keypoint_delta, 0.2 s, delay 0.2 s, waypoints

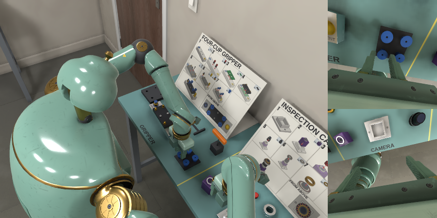R 184 832 372, -1 100 0, 50 0 -87, 110. L 66 986 676, 1 100 0, 50 0 -87, 33. Base. Camera 1828, 0 73 68, 100 0 0

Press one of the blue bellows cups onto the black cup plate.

R499500500502501501502500501 L499516500500500500501501501 B500500500
